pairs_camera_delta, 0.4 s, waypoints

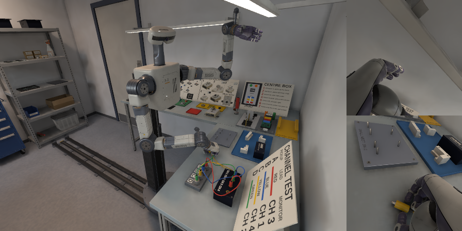R 249 254 1118, -2 73 68, 97 -15 20, 11, tips 18 29 106, 17 66 107, 6 43 74, -10 40 66, -21 39 59. L 419 -461 906, -26 55 -79, -96 -21 17, 96, tips 15 12 123, 21 -106 124, 4 -106 125, -13 -107 122, -28 -104 102. Base. Camera 722, -6 -90 -43

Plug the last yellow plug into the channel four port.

R: position x=+0 y=+2 z=+2 rotation rx=+0.4 ry=+0.2 rz=-0.4 grip=-6 thumb thumb_x=+0 thumb_y=+4 thumb_z=+1 index index_x=+1 index_y=-4 index_z=+1 middle middle_x=+0 middle_y=+0 middle_z=+0 ring ring_x=+0 ring_y=+0 ring_z=+0 little little_x=+0 little_y=+0 little_z=-1 | L: position x=+0 y=+0 z=+0 | base forward=+0 left=+0 turn_left=+0.0
